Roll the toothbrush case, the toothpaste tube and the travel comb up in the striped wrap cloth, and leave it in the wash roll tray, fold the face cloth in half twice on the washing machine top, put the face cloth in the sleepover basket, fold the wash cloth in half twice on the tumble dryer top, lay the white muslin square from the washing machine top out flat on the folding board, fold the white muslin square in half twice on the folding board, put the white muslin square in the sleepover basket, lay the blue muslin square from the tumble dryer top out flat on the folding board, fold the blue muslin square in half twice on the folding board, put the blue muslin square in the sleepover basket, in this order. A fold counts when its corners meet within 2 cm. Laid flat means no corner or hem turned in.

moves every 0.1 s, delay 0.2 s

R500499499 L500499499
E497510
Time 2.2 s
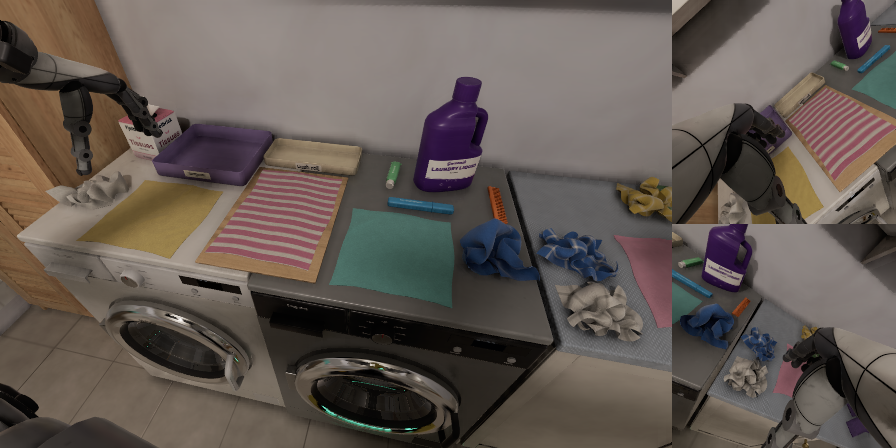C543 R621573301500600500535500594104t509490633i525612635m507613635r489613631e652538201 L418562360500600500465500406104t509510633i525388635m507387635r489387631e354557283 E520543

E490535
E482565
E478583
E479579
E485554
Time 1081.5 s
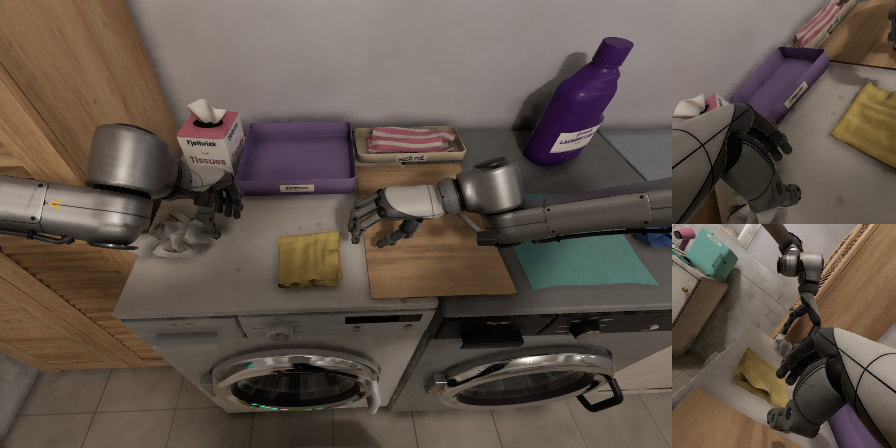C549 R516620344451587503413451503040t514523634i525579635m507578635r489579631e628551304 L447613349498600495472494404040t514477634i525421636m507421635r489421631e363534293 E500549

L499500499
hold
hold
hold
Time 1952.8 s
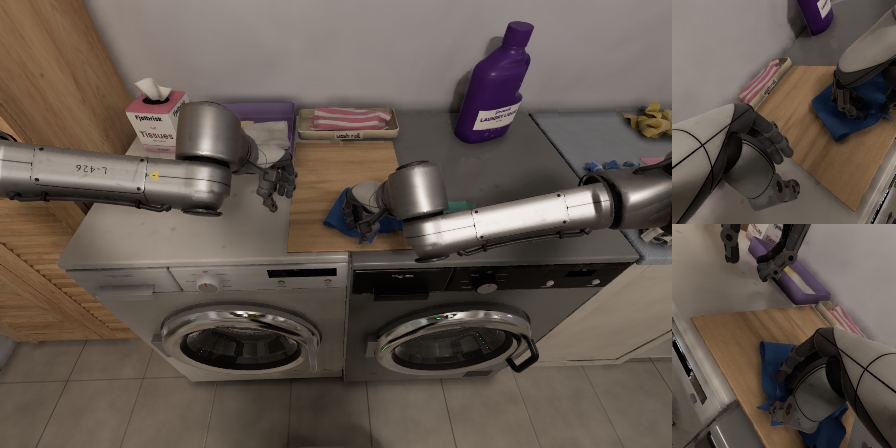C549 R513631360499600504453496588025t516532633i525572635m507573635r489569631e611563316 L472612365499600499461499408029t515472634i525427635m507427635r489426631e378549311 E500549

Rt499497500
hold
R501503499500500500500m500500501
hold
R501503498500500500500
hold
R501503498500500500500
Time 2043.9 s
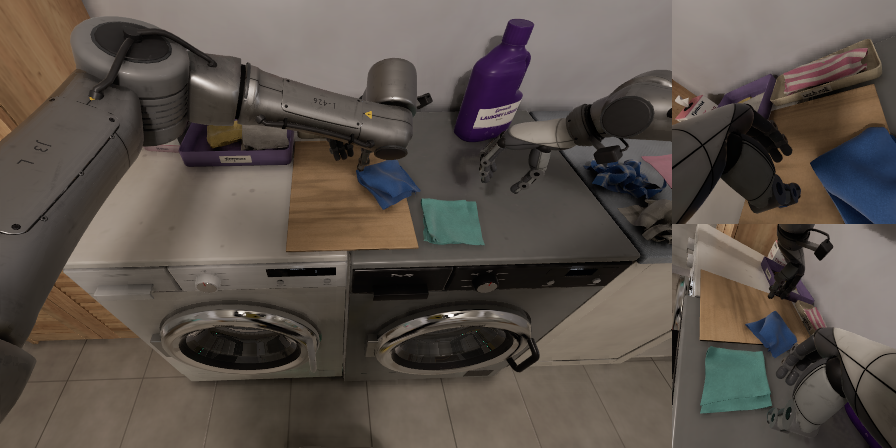C549 R582606370496600504422495562040t514523634i525579635m507579635r489579631e643532279 L510612396501600499558499418036t514476634i525423635m506423635r489422631e447541334 E500549

L505513515501483501500
L504515513501483501500
L503522509501488500500
L501529505501493500500
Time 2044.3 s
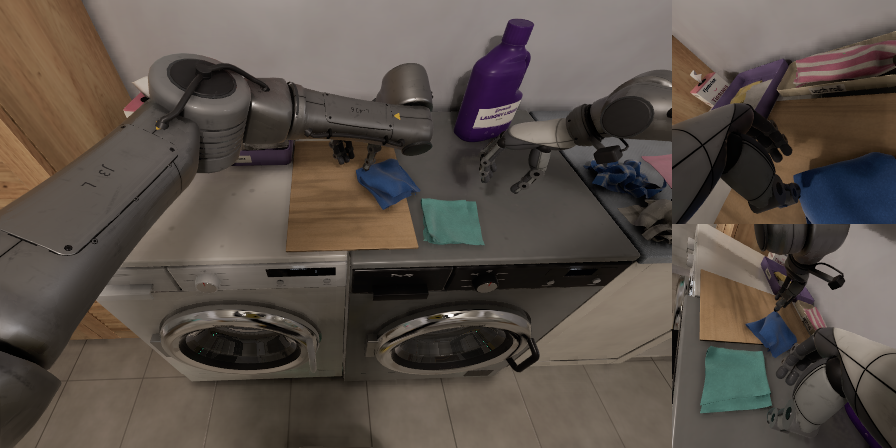C549 R582606370496600504422495562040t514523634i525579635m507579635r489579631e643532279 L513619403500600499576499435036t514476634i525423635m506423635r489422631e463549332 E500549

L499521502
hold
hold
hold
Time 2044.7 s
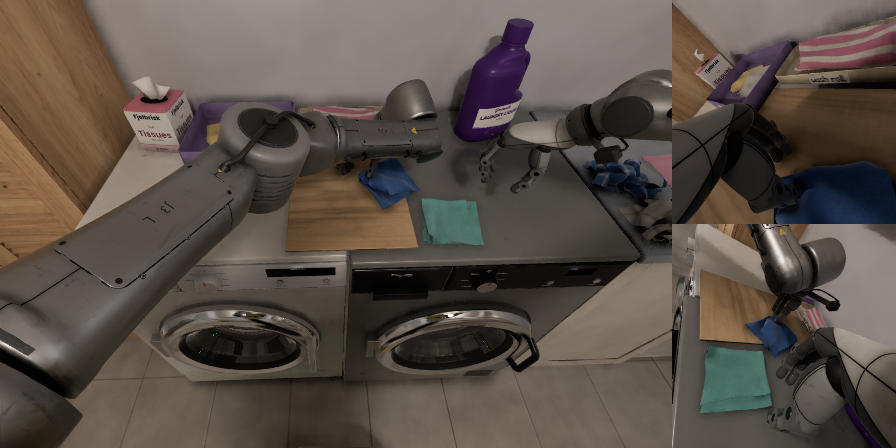C549 R581606370496600504422495562040t514523634i525579635m507579635r489579631e643532279 L514629406500600499584499446036t514476634i525423635m506423635r489422631e476560326 E500549

hold
hold
L498499497
L497499496
hold
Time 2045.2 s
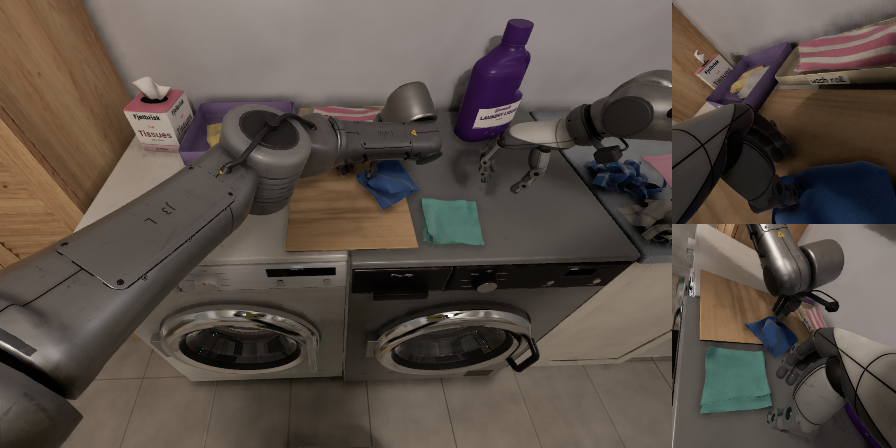C549 R582606370496600504422495562040t514523634i525579635m507579635r489579631e643532279 L514629407500600500584500445036t514476634i525423635m506423635r489422631e476560326 E500549

hold
hold
hold
L498499498
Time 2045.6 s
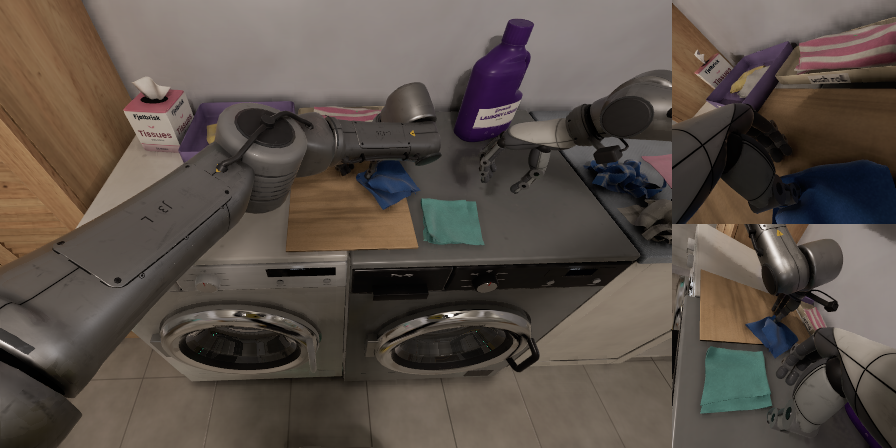C549 R582606370496600504422495562040t514523634i525579635m507579635r489579631e643532279 L514629406500600500584500445036t514476634i525423635m506423635r489422631e475559327 E500549

L498501498
L498503497
L499504497
L499503498
hold
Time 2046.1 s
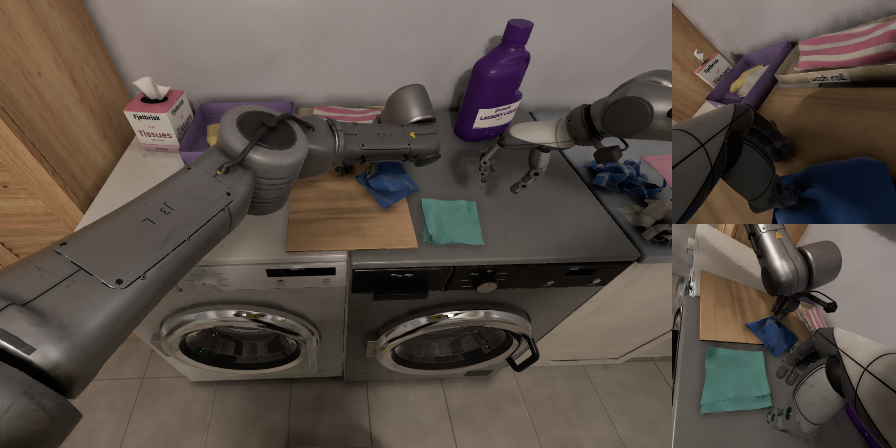C549 R582606370496600504422495562040t514523634i525579635m507579635r489579631e643532279 L514630406500600500584500445036t514476634i525423635m506423635r489422631e475560327 E500549

hold
L498502497
hold
Lt500501501
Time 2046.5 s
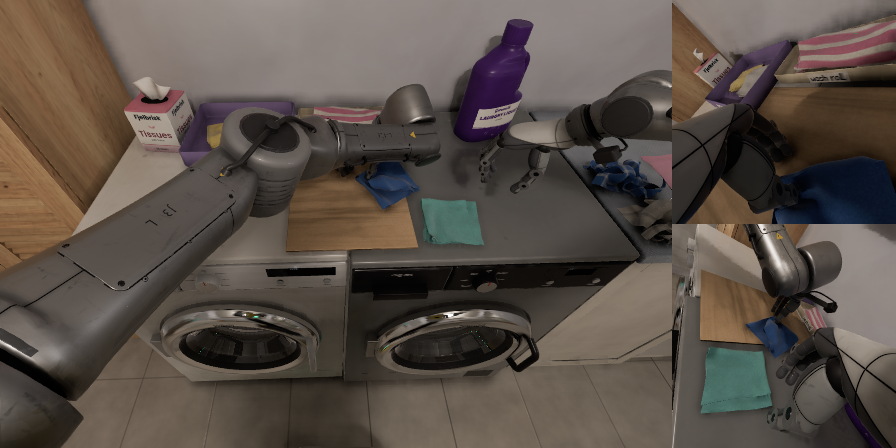C549 R582606370496600504422495562040t514523634i525579635m507579635r489579631e643532279 L514630407501600500584499445036t514476634i525423635m506423635r489422631e476561326 E500549

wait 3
Lt500499500i500501500m500501500r500502500
L499502497t500496499r500505500
L500502497t501491498i500504499m500502499r500505500
L500501496t500497500i500502500m500502500r500502500
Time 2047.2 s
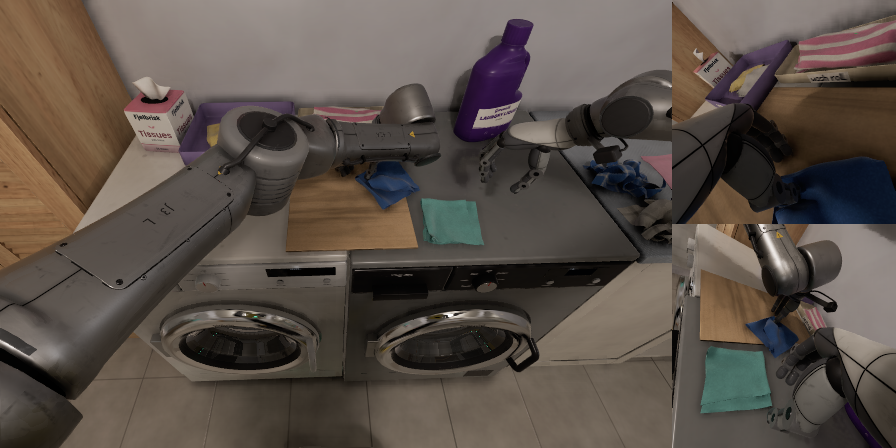C549 R582606370496600504422495562040t514523634i525579635m507579635r489579631e643532279 L514630407501600500584499446035t514475634i525424635m506424635r489423631e476560327 E500549

L500501496t500498500m500501500r500502500
L500501497t500492498i500505499m500502500r500502500
L501501496t500500501i500501501m500501501r500503500
Lt500499501i500503500m500504500
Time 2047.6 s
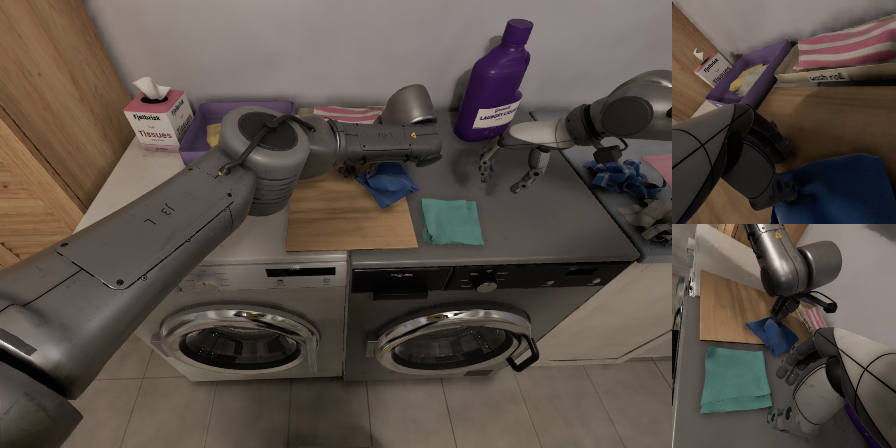C549 R582606370496600504422495562040t514523634i525579635m507579635r489579631e643532279 L514630406501600500584499446029t515470633i525426635m506425635r489428631e476560326 E500549

L500500496i500503501m500504501r500503500
L501501496t500499501i500504500m500505500
L501501496t500497499i500503499m500501499r500504500
Lt499503501i500501500m500502500r500501500
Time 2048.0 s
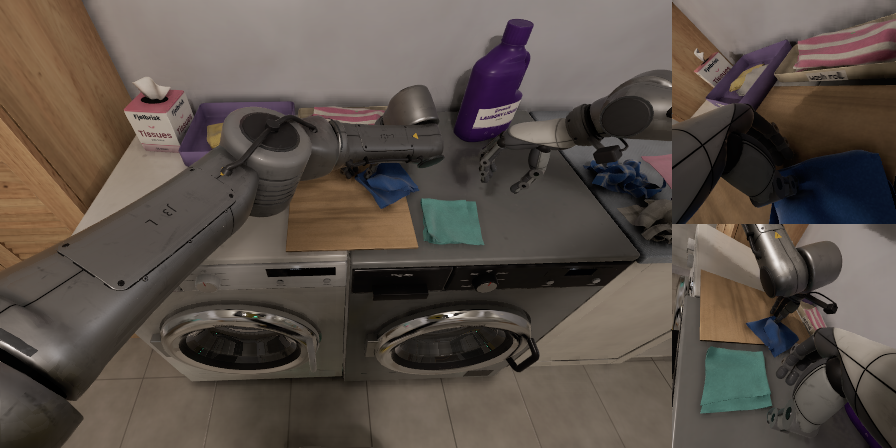C549 R582606370496600504422495562040t514523634i525579635m507579635r489579631e643532279 L515630406500600500584500446020t516466633i525430636m506430636r489431631e476560326 E500549

Lt499501500i500501500m500501500r500501500
Lt500495499i500505499m500503500r500503500
Lt499503501i501500500m500501500r500499500
Lt499501501i500501500r500501500
L499501497501500501500t500495499i499503499m500502499r500503500
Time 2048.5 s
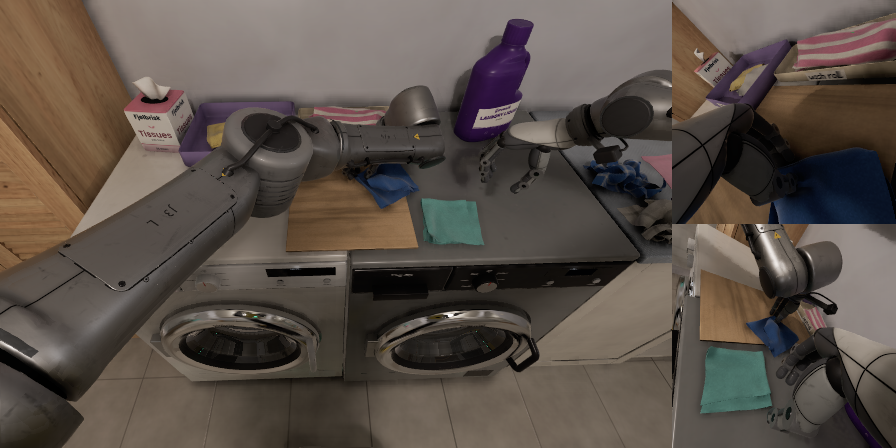C549 R582606370496600504422495562040t514523634i525579635m507579635r489579631e643532279 L516630405500600500584500445014t516463633i525434635m506432635r489434631e477561326 E500549

L500501497t501488496i499508497m500505498r500505500
L500501497t501481493i499511496m500507497
L499501497501500501500t501484494i499509497m500506498
L499500497t501486494r500501500
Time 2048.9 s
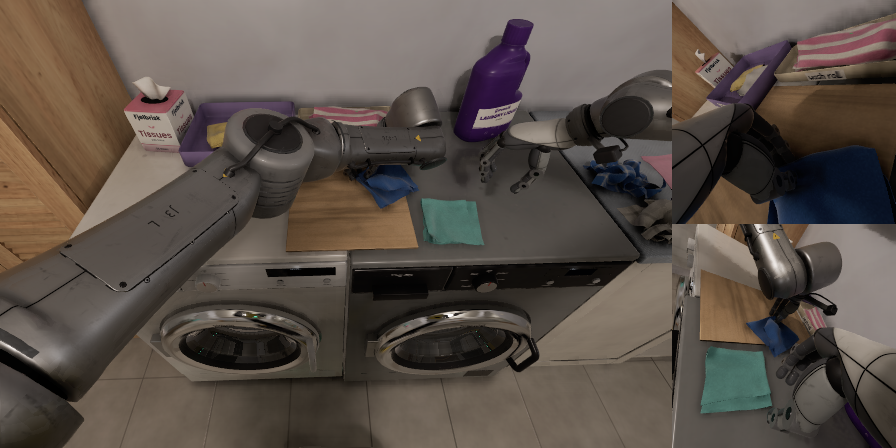C549 R582606370496600504422495562040t514523634i525579635m507579635r489579631e643532279 L516630405500600501584501445007t517459632i524438634m506434634r489437631e478561326 E500549

L500500496t501486494i498509497m500506498r500501500
Lt501485494i499510497
Lt501486494i499510497r500501500
Lt501486495r500502500
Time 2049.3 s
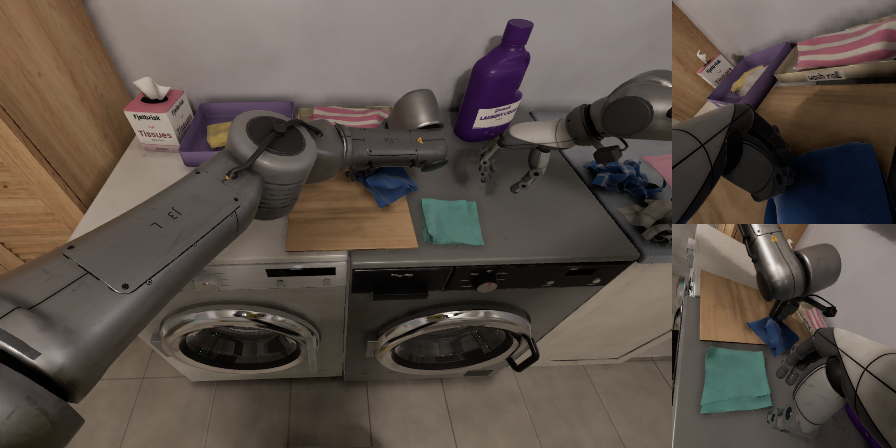C549 R582606370496600504422495562040t514523634i525579635m507579635r489579631e643532279 L516630405499600501584502446002t518455631i524439634m507436634r489439631e478561325 E500549

Lt500487495
Lt500488495i498509497
Lt501487495m499506498r500501500
Lt501486495
Lt501486495i499510497
Lt501486494m500506498
Lt501486494m500507498r500501500
Lt501485494i498511496
Lt501485494
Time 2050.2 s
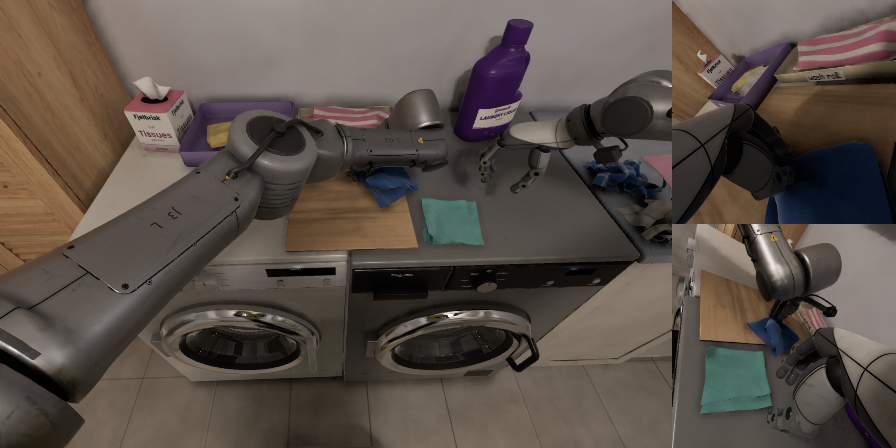C549 R582606370496600504422495562040t514523634i525579635m507579635r489579631e643532279 L516630405499600502584502446001t518456632i525440635m506437635r489442631e478561325 E500549

Lt501485494m500507497r500501500
Lt501484494
Lt501484494
L499496498t501484494
L502483495499500499500t501484494
L506469492498500498500t501485494m500507498
L511460489t501484494i499512496r500501500
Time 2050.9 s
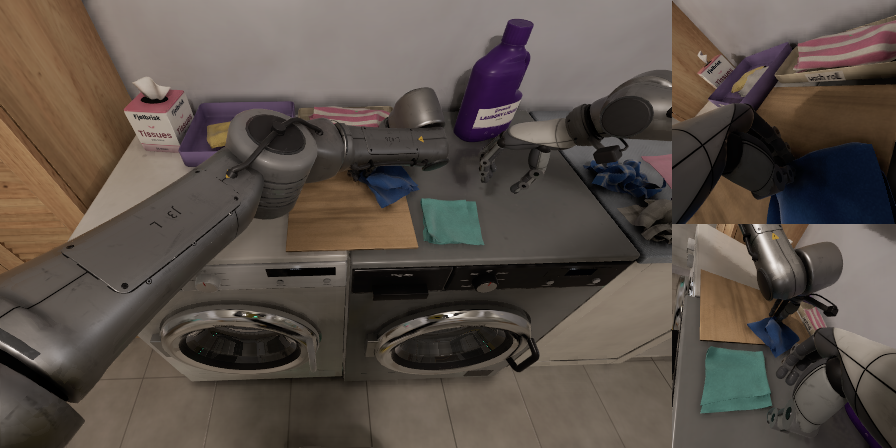C549 R582606370496600504422495562040t514523634i525579635m507579635r489579631e643532279 L517629405499600501584502445000t518455632i524439635m507439634r489443631e478561325 E500549

L514457487499500498500t501484494
L515457486499500498500t501483493m499506497
L513459487498500498500t501483493i498513495m499507497r500501500e507474497
L507457489498501499500t501482493
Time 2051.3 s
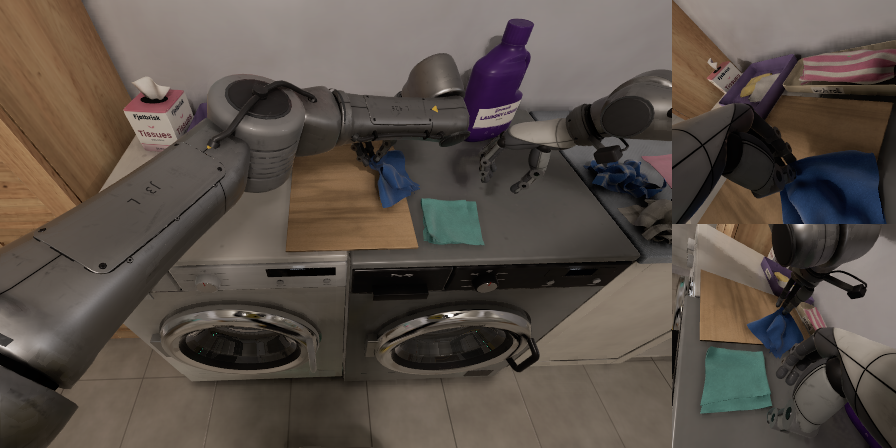C549 R582606370496600504422495562040t514523634i525579635m507579635r489579631e643532279 L522613401501600500584499446000t518455633i525440635m507439635r489444631e476551327 E500549

L502454489499503499500t501482493r500501500
L499454489499503499500t502482492
L498457491499503499500t502482492m500507497r500501500
L499472494t502482492
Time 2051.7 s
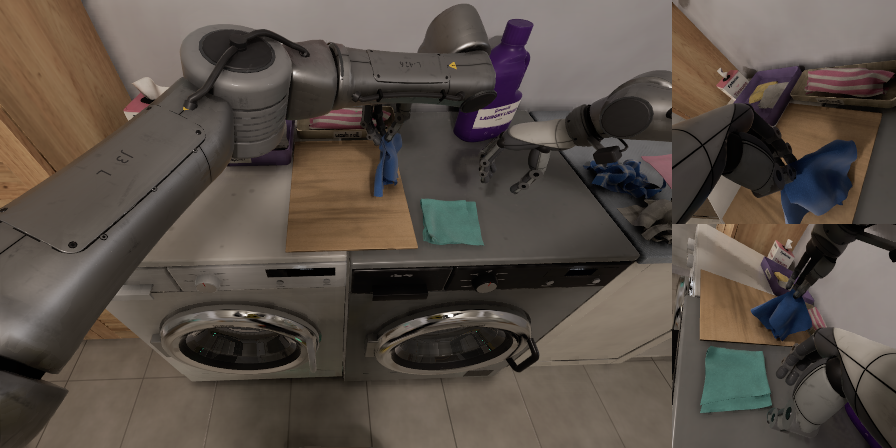C549 R581606370496600504422495562040t514523634i525579635m507579635r489579631e643532279 L525595396503600499582497443000t518455633i525440635m506440635r489445631e474540328 E500549

Lt502482492
L499499498499500500500t502482492
Lt502482493
Lt502482493
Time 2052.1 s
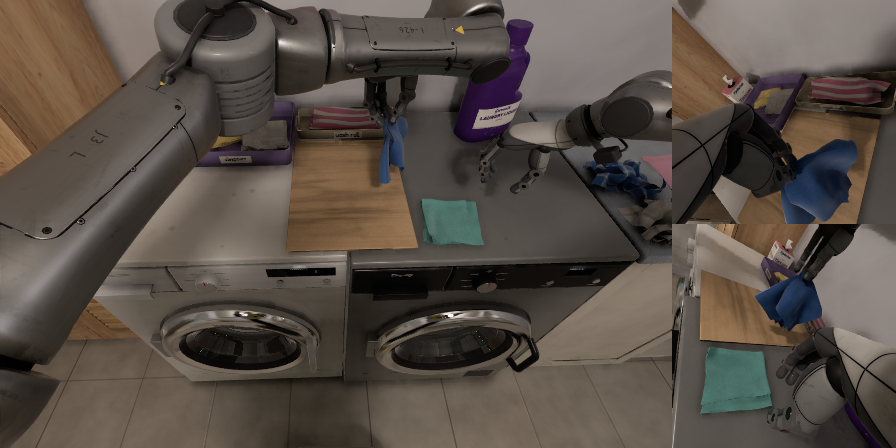C549 R582606370496600504422495562040t514523634i525579635m507579635r489579631e643532279 L526586395504600498581496442000t518455633i525440635m507440635r489446631e471533329 E500549

Lt502482492
Lt502482492m499508497
L498499499t502482492
Lt502482492
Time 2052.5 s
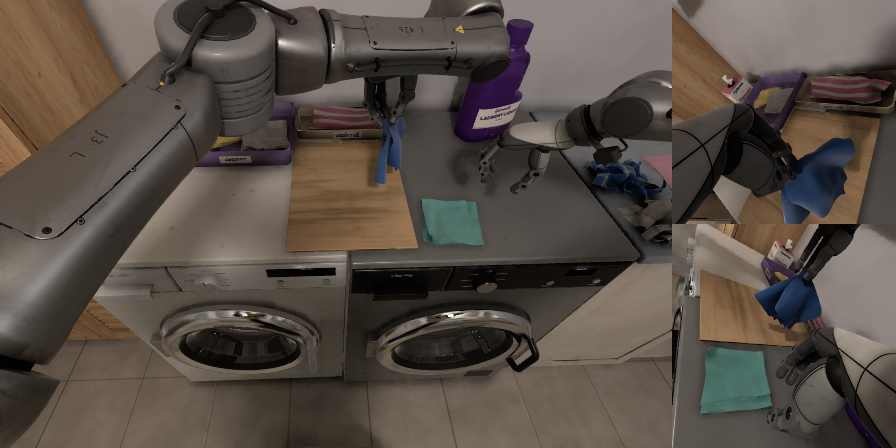C549 R582606370496600504422495562040t514523634i525579635m507579635r489579631e643532279 L526586395504600497581495442000t518455633i525440635m507440635r489446631e471533329 E500549

Lt502482493
Lt502481493i497513495
Lt502481492
Lt502481492i498514495r500501500
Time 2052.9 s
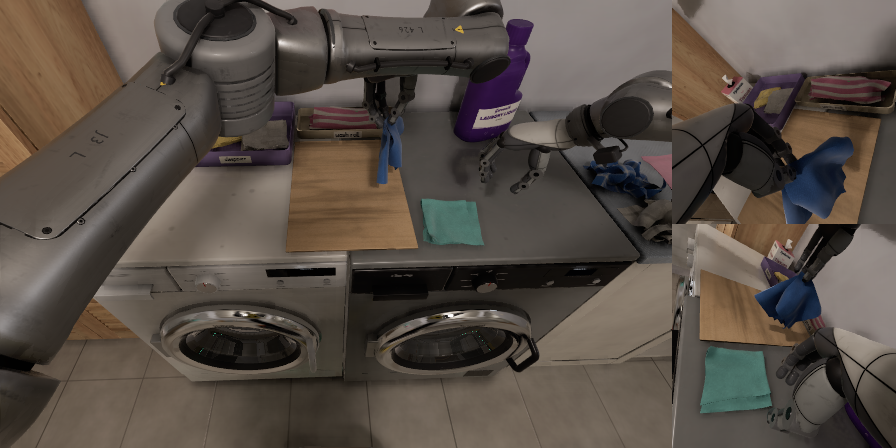C549 R582606370496600504422495562040t514523634i525579635m507579635r489579631e643532279 L526586395504600497581495442000t518455633i525440635m506440636r489446631e471533329 E500549

Lt502481492
Lt502481492
L492498497500501500500t502480492m500508497r500501500e495496501
L478497494500505500500t502480491i497514494e471483505
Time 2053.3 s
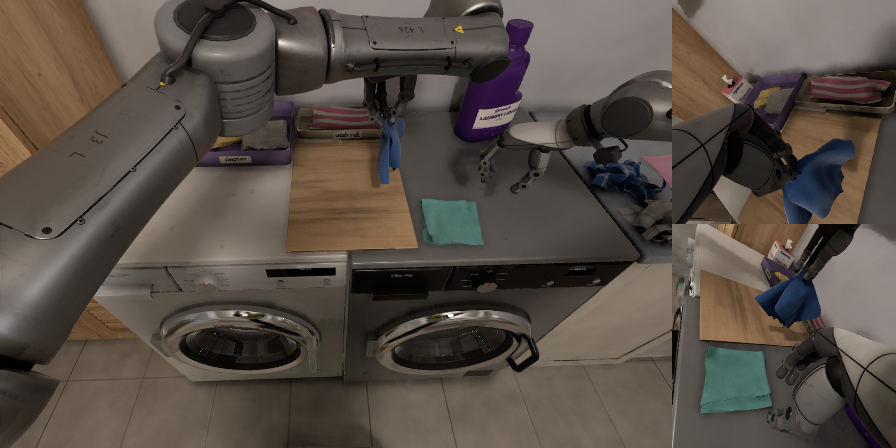C549 R582606370496600504422495562040t514523634i525579635m507579635r489579631e643532279 L526586395504600497581495442000t518455633i525441636m506441636r489447631e471533329 E500549

L464496490500508499500t502480491m500508496e451481509
L457496489500509499500t502480492e445486508
L457497489499509500500t502480492e448492504
L459496489499509500500t502480491e450493501
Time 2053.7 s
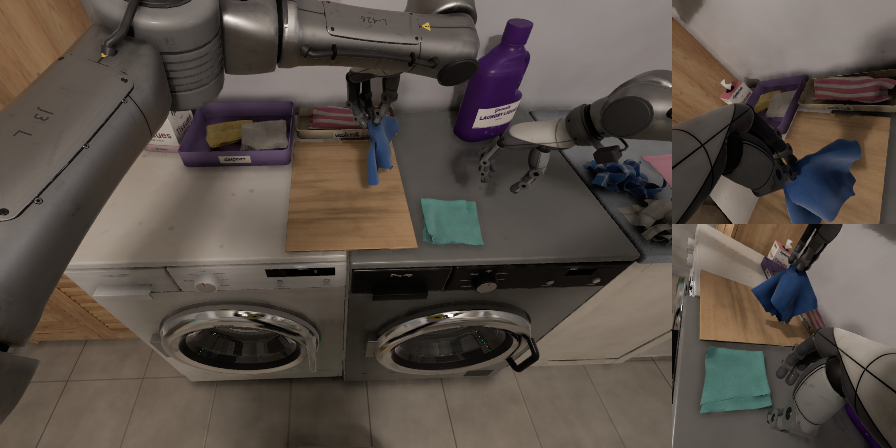C549 R581606370496600504422495562040t514523634i525579635m507579635r489579631e643532279 L515585392504600498576495435000t518455633i525441636m507441636r489447631e459527331 E500549

L461497489499509500500t502480491
L460497490499509500500t502480491
L459497490499509500500t502480491
L459497489499509500500t502480491
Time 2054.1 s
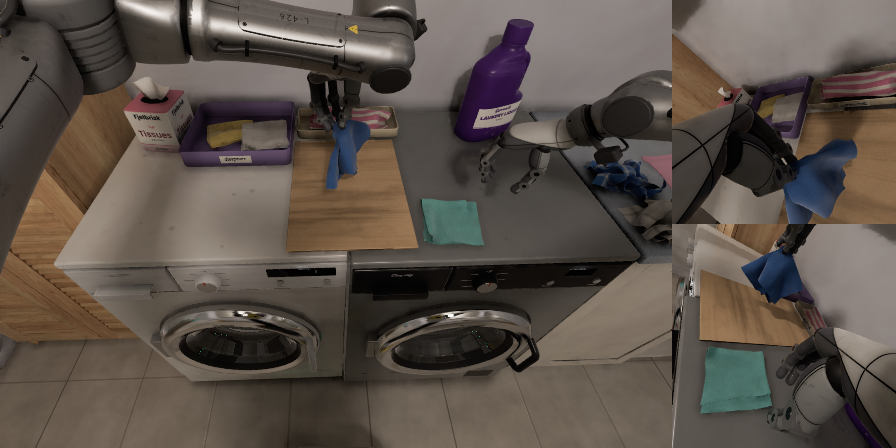C549 R582606370496600504422495562040t514523634i525579635m507579635r489579631e643532279 L499584388503600497567495426000t518455633i525441636m507441636r489447631e436523332 E500549

L459497489499509500500t502480491e456497489
L460498490499509500500t502480492e456496486
L461497490500509500500t502480492
L461498488499509500500t502480492e457506484
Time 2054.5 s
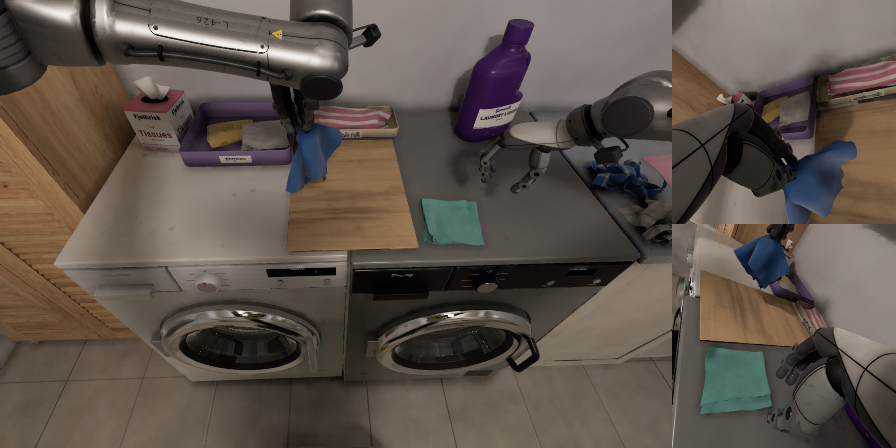C549 R582606370496600504422495562040t514523634i525579635m507579635r489579631e643532279 L482583384503600496556495417000t518455633i525441636m507441636r489447631e416522328 E500549

L460499488499509499500t502480491
L459500488499509499500t502480491
L460499488499509500500t502480491
L460499487499509500500t502480491
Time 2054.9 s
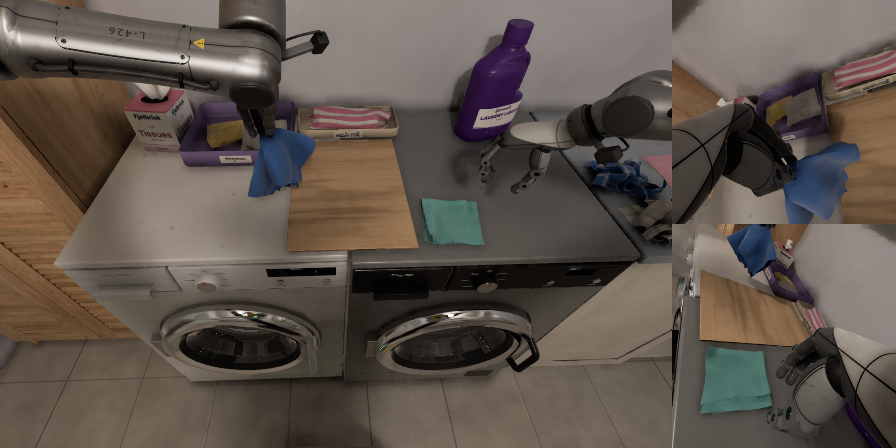C549 R582606370496600504422495562040t514523634i525579635m507579635r489579631e643532279 L466583380503600495544494411000t518455633i526441636m507441636r489447631e397523321 E500549

L460500487499509500500t502480491
L460500487499508500500t502480492
L460499488499508499500t502480492e469497469
L460498488499509499500t502480492
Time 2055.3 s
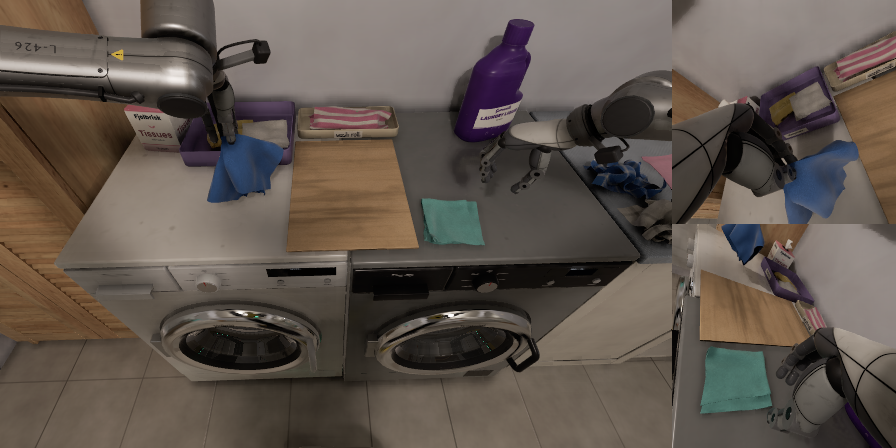C549 R582606370496600504422495562040t514523634i525579635m507579635r489579631e644532279 L449583375502600494532494406000t518455633i526441636m507441636r489447631e380524310 E500549

L460498487499509500500t502480491
L461499487499509500500t502480491
L467500489499507500500t502480491
L482500494t502480491
